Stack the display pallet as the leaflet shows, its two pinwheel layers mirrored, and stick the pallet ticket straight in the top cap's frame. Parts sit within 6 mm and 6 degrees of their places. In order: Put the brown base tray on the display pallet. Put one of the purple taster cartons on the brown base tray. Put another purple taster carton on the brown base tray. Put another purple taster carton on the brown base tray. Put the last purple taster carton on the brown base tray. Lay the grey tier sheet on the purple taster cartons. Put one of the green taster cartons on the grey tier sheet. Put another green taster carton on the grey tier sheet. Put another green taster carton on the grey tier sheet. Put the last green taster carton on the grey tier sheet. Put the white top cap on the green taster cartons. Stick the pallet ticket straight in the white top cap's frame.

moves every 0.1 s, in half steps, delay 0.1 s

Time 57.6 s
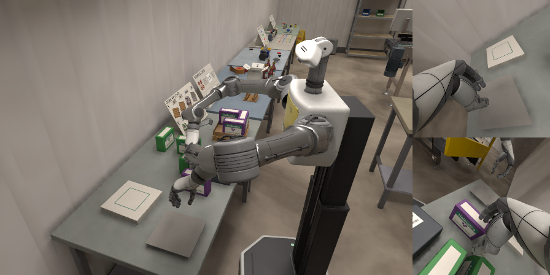C531 R482706538501600501483501401069t512508634i525593636m507593636r489594631e533641627 L478696456500600500600500492027t515471635i525428635m506428635r489427631e520593385

R462510434
R474506455
R486502480500500503500
hold
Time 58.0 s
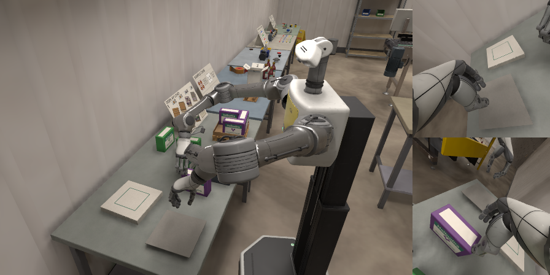C531 R474708525501600501484501401069t512508634i525593636m507593636r489594631e526643617 L478696456500600501600500492027t515471635i525428635m506428635r489427631e520593385

hold
hold
hold
hold
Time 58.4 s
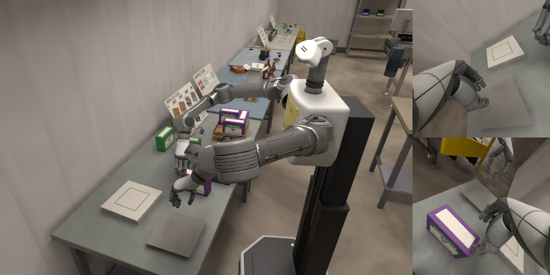C531 R474708525500600501484501401069t512508634i525593636m507593636r489594631e526643617 L478696456500600501600500492027t515471635i525428635m506428635r489427631e520593385

R503500503
R504500504
hold
hold
hold
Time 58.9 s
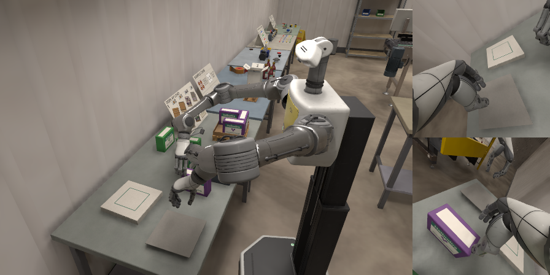C531 R474708526500600500484500401069t512508634i525593636m507593636r489594631e526643617 L478696456500600501600500492027t515471635i525428635m506428635r489427631e520593385

B499504496
B495515486
B491530471
B487543457
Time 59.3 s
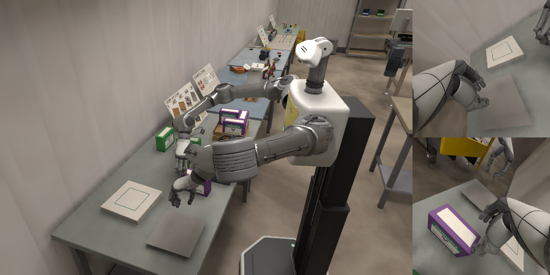C531 R475709527500600500482500402069t512508634i525593636m507593636r489594631e532643615 L478696457500600500599500489027t515471635i525428635m506428635r489427631e517593383

B485552447
B484556444
B485553447
B487544455
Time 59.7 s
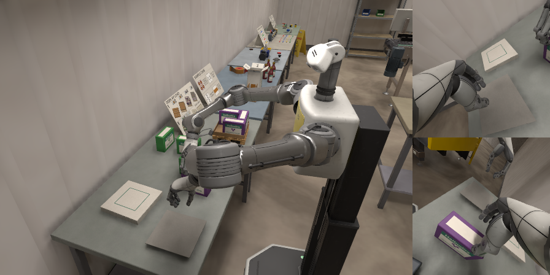C531 R485708524500600501466501406069t512508634i525593636m507593636r489594631e554643604 L476696455500600501596500473027t515471635i525428635m506428635r489427631e504593378

B491532468
B495517483
hold
hold
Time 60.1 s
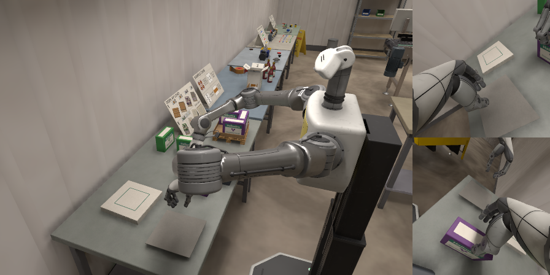C531 R488708523500600501460501408069t512508634i525593636m507593636r489594631e562643599 L475697455500600501594500467027t515471635i525428635m506428635r489427631e498594377

hold
hold
hold
hold
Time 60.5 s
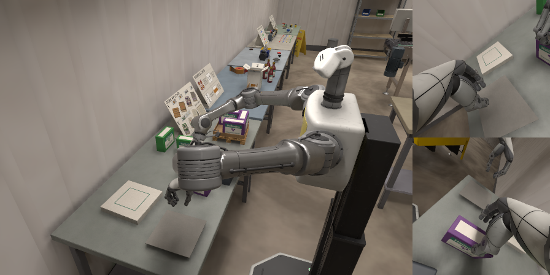C531 R488709524500600500460500408069t512508634i525593636m507593636r489594631e562643599 L475696456500600500594500467027t515471635i525428635m506428635r489427631e498593376

hold
hold
R501514504
R501532507
